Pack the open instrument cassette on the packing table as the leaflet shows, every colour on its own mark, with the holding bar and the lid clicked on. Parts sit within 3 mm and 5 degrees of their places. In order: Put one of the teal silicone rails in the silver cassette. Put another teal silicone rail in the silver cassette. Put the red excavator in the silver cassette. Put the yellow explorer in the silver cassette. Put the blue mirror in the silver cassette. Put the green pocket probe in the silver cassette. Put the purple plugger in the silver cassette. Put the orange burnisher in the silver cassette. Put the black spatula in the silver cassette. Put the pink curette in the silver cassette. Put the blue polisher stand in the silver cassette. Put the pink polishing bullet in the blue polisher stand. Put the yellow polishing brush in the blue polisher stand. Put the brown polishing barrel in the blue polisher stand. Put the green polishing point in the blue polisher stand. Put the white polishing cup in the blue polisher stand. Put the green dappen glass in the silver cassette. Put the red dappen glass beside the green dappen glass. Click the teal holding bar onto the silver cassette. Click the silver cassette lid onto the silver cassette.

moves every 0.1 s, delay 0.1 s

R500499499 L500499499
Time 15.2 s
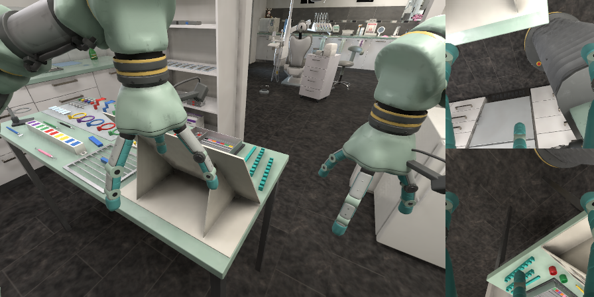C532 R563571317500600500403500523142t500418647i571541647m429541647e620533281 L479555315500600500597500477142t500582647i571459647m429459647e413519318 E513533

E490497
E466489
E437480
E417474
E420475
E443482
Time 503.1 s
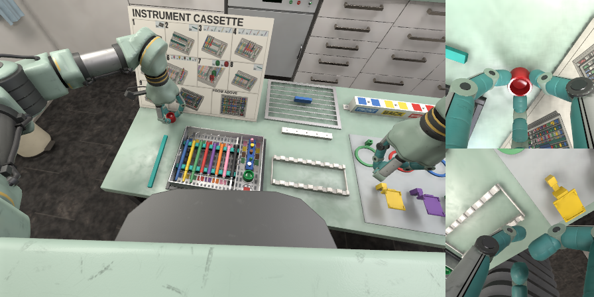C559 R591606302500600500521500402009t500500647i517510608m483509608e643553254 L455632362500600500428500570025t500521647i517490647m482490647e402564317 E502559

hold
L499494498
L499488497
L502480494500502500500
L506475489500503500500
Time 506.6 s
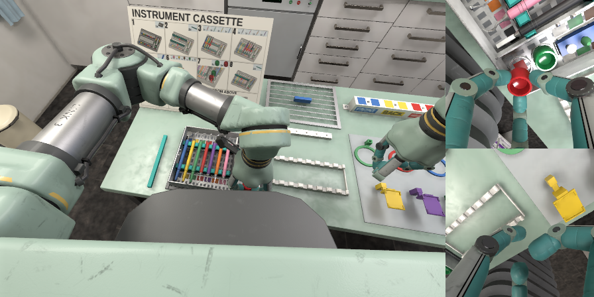C559 R590606302500600500521500402009t500500647i517510608m483509608e642553255 L516624298500600500516500599025t500521647i517490647m483490646e453563328 E502559

hold
L499499499
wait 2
Li495504498m504501499
L498499500
L498499501
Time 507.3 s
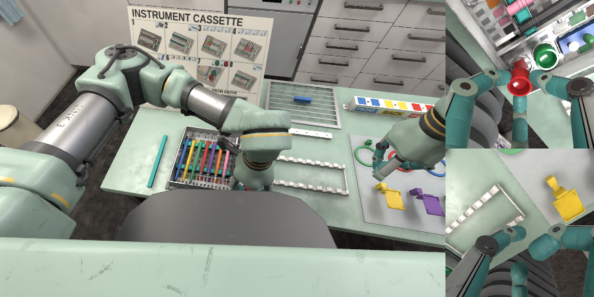C559 R590606302500600500521500402009t500500647i517510608m483509608e642553255 L516625297500600500517500599025t500521647i517490647m482490647e454564328 E502559

L497500502
L497500502
L497500501
L497501501
L498502500
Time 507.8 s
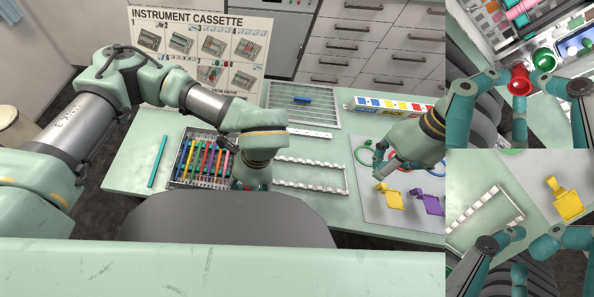C559 R591606302500600500521500402009t500500647i517510608m483509608e642553255 L516625298500600500517500599025t500521647i518490647m483490647e452564328 E502559

L498502500
L499502500
L499502500
L499503499t500496498i494504497m504503498
L499503499
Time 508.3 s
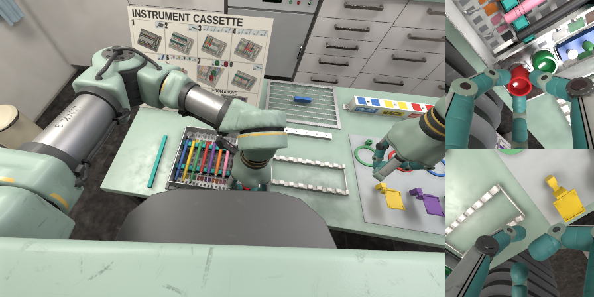C559 R591606302500600500521500402009t500500647i517510608m483509608e642553255 L515627299500600500517500599025t500521647i518490647m483490647e452565328 E502559

L499503499m505503498
L499503499m505502498
L498503499
L499499499t500496499i494504497
L498498499i493505497m505503498
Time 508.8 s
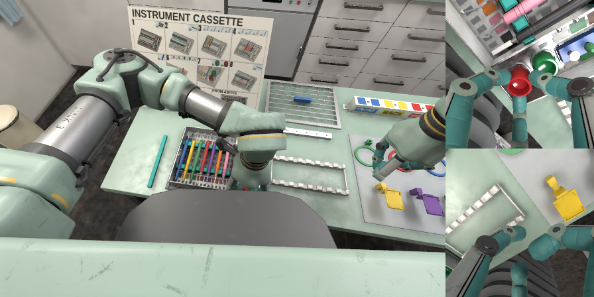C559 R591606302500600500521500402009t500500647i517510608m483509608e642553255 L516628299500600500517500599024t500520646i517490647m483490647e452566328 E502559

L499498499
hold
hold
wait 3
L498499498
hold
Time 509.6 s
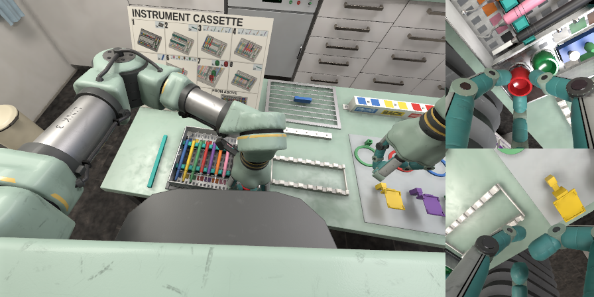C559 R590606302500600500521500402009t500500647i517510608m483509608e642553255 L515628299500600500517500599025t500521646i517490647m482490647e452565328 E502559

L499499498
hold
L500499498
hold
L500499498
hold
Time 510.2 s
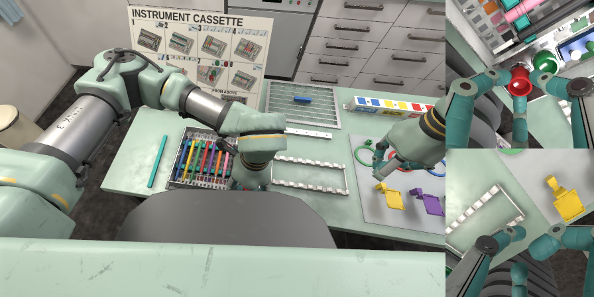C559 R591606302500600500521500402009t500500647i517510608m483509608e642553255 L516628298500600500517500599025t500521647i517490647m482490647e452565328 E502559

hold
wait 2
L499498499t500496499i495503498m504502499
Lt500499499i498501499m501501499
Lt500501500i501500500m499500500
Lt500502500i502499500m498499500
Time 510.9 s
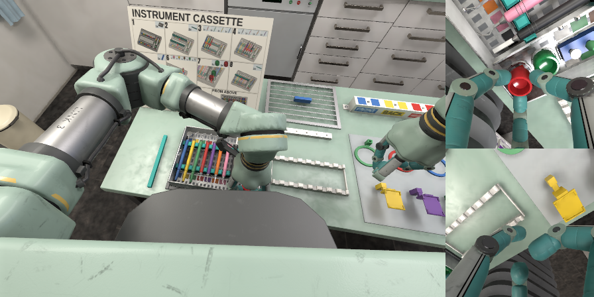C559 R591606302500600500521500402009t500500647i517510608m483509608e642553255 L516628298500600500517500599026t500522647i518490647m482490647e452565328 E502559

Lt500502500i502499500
Lm499499500
Li502499500m499499500
L499497499
L499495498t500499500
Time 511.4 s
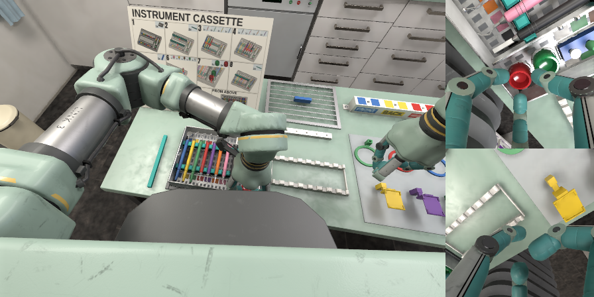C559 R591606302500600500521500402009t500500647i517510608m483509608e642553255 L516628298500600500517500599031t500524647i520489647m480489647e452565328 E502559

L499492498
L499491498
L499492498i500500499
hold
hold
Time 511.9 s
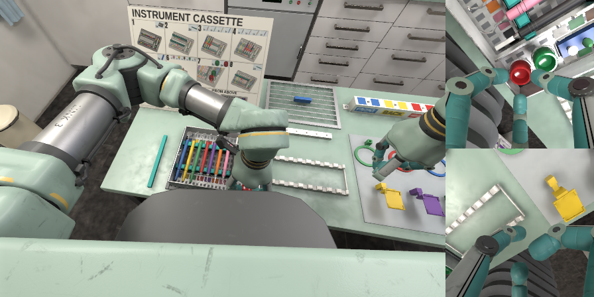C559 R591606302500600500521500402009t500500647i517510608m483509608e642553255 L516625298500600500517500599031t500523647i521489647m480489647e452564328 E502559

hold
L499493499
L497487499
L492482501500503500500
L485483503500507500500
L477488506500513500500
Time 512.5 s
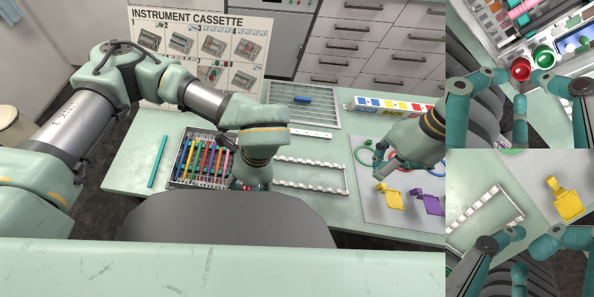C559 R590606302500600500521500402009t500500647i517510608m483509608e642553255 L515622298500600500517500599031t500523647i521489646m480489647e452561328 E502559

L472493508500518500500
L468497510500521500500
L466497511500522500500
L465497512500522500500
L465498513500522500500i499500500
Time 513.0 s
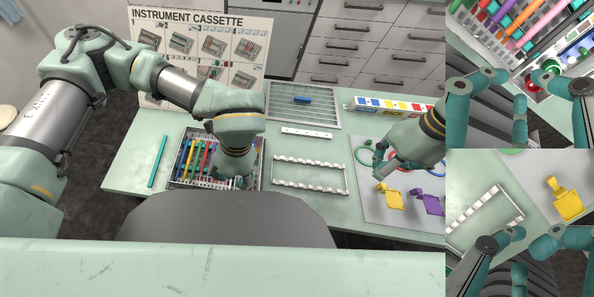C559 R590606302500600500521500402009t500500647i517510608m483509608e642553255 L506619301500600500538500593031t500523647i521489646m480489647e440555329 E502559

L465498513500522500500
L464499512500522500500
L465498511500522500500
L467497510501522500500
L467497510501522500500
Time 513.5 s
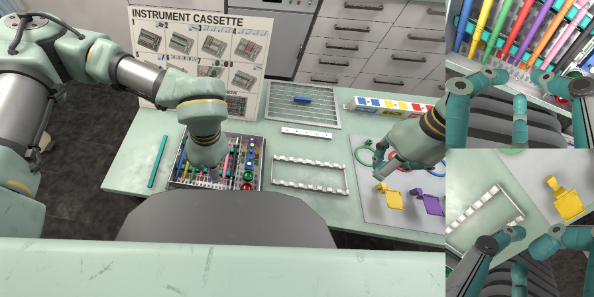C559 R591606302500600500521500402009t500500647i517510608m483509608e642553254 L490618307500600500568500573030t500523647i520489646m480489647e423549327 E502559

L467497510500522500500
L465499511500522500500
L465500511500522500500
L464499511500522500500
L465498512500522500500m501500499
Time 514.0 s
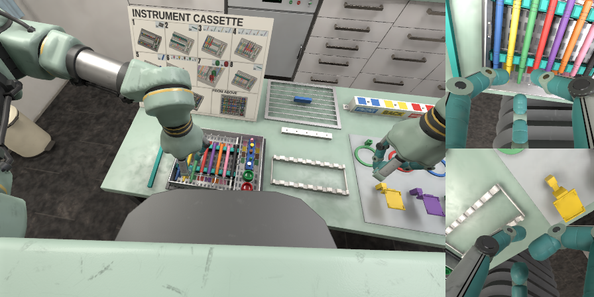C559 R591606302500600500521500402009t500500647i517510608m483509608e643553254 L477618312500600500586500550030t500523647i520489646m480489647e408544322 E502559

L466498512500522500500
L466499512501522500500m501500500
L467500512501522500500
L467501513500522500500
L468507513500521501500
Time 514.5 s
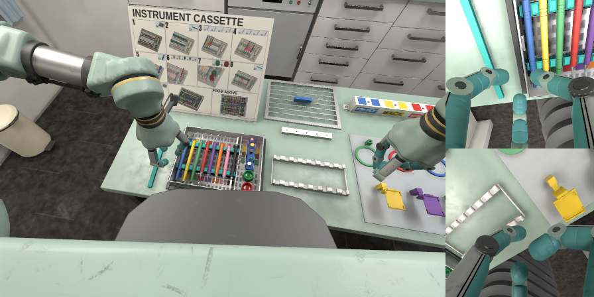C559 R591606302500600500521500402009t500500647i517510608m483509608e643553254 L462618318501600500599499517030t500523647i520489646m480489647e394539314 E502559

L469514512500518501500
L474520509500514500500
L480522506500510500500
L487520504500507500500
L493515502501505500500
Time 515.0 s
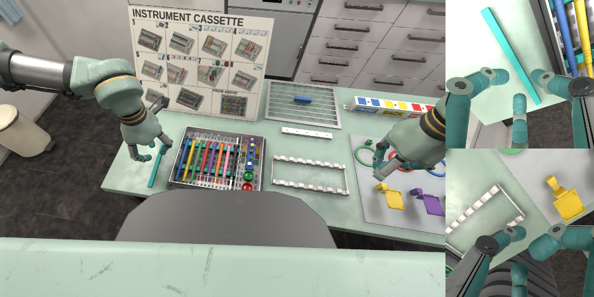C559 R591606302500600500521500402009t500500647i517510608m483509608e643553254 L451623322500600499600500493030t500523647i520489646m481489647e386541307 E502559

L496509500
hold
L499500499
hold
hold
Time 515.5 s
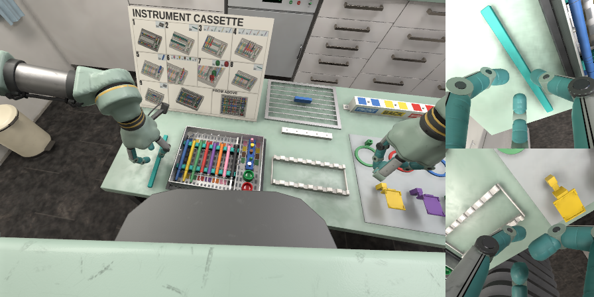C559 R591606302500600500521500402009t500500647i517510608m483509608e643553254 L448628323500600500599500488030t500523647i520489646m481489647e385543307 E502559

L500499499
L500500498
L501502497
L501504496
L501505496
L501506496500499500500
L501506497
L500507497
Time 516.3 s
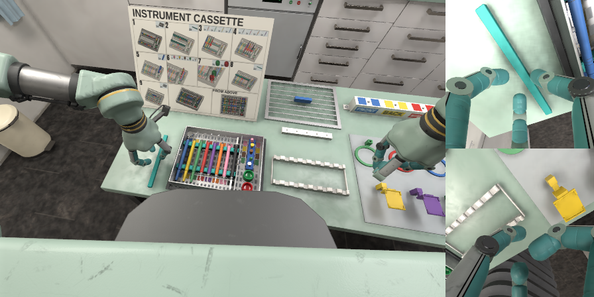C559 R591606302500600500521500402009t500500647i517510608m483509608e643553254 L449630323500600500599500488030t500523647i520489646m481489647e385544307 E502559

L500507498
L499507499
L499507500
L499506499
L499505499
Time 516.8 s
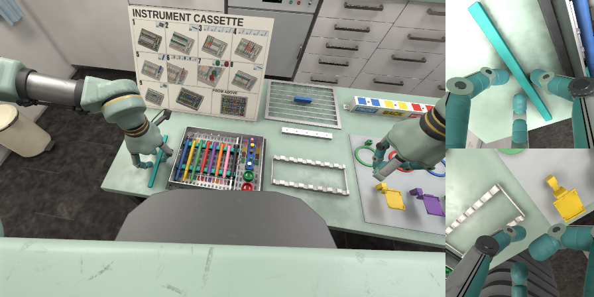C559 R591606302500600500521500402009t500500647i517510608m483509608e643553254 L449633322500600500599500489030t500523647i520489646m481489647e386547308 E502559

L500503498
L499499499
hold
Lm499500500
hold
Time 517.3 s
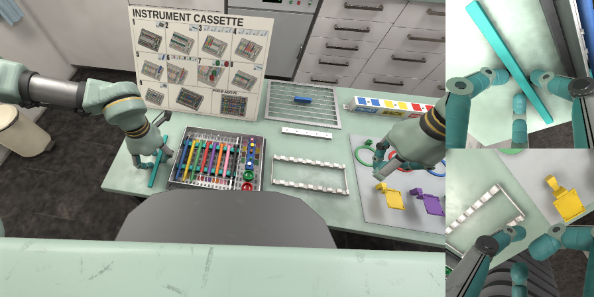C559 R591606302500600500521500402009t500500647i517510608m483509608e643553255 L449635322500600500599500489029t500523647i520489646m481489646e386547308 E502559

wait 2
Lt500498500i499501500m502501500
Lt500495500i496502500m504502500
L500500499
Lt500495500i496502500m504502500
Lt500495500i496502500m504502500
L499501499t500495500i496502500m504502500
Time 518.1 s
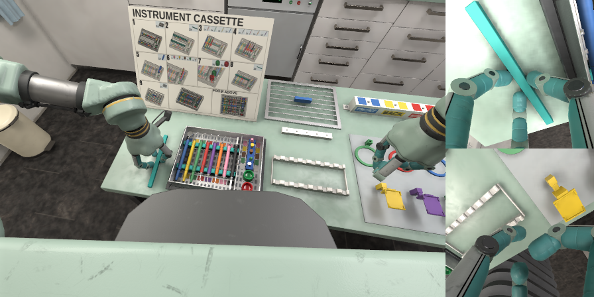C559 R591606302500600500521500402009t500500647i517510608m483509608e643553254 L449635322500600500599500489022t500518647i517490646m484490646e386547308 E502559

Lt500501500i500501500m504503500
L498501499i501500500m505504500
L499500499
Lm505504500
L500500500t500495498i496503498m503502498
Lt500494498i495503498
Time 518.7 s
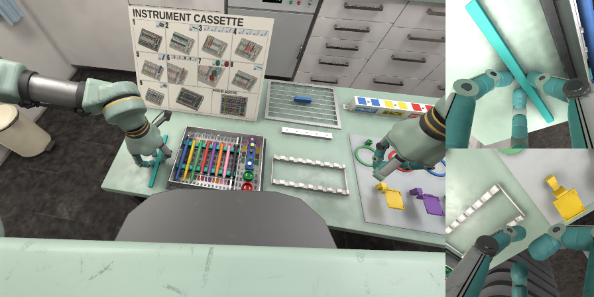C559 R591606302500600500521500402009t500500647i517510608m483509608e643553255 L449634322500600500599500489018t500519647i516491647m488493647e386547308 E502559

Lt500494498i495503498m502502498
Li497502499m503503498
Li498502499
Li499503499
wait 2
L499494499
L500488499
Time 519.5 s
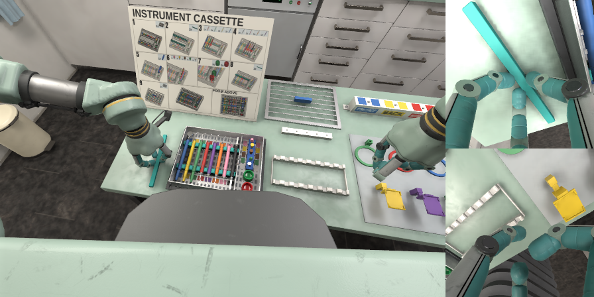C559 R591606302500600500521500402009t500500647i517510608m483509608e643553254 L449635322500600500599500489014t500517647i513492646m489493647e386547308 E502559

L503480499500498500500
L508475498500495500500m502504498
L515471497500490500500
L520470496500486500500
L521477496500482500500
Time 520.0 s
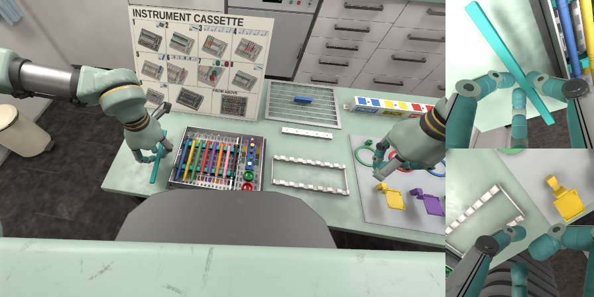C559 R591606302500600500521500402009t500500647i517510608m483509608e643553254 L452626322500600500600500496014t500517647i513492646m489493646e387543308 E502559

L519485497500480500500
L517493498500480500500
L517497498500480500500
L517499498500479500500
L518500498500479500500
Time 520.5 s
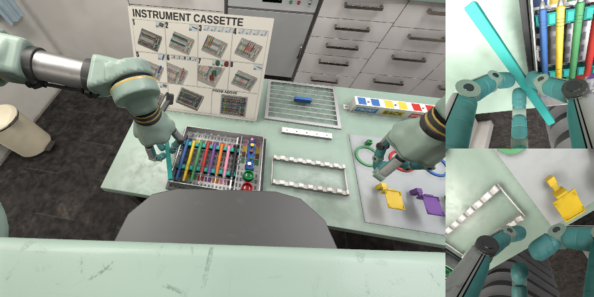C559 R591606302500600500521500402009t500500647i517510608m483509608e643553254 L459621321500600500598500521014t500517647i513492646m489493646e392542313 E502559

L518500499500479500500i500503499m501504499
L519499500500480500500
L518500499500480500500
L518500499500480500500
L518500498500479499500
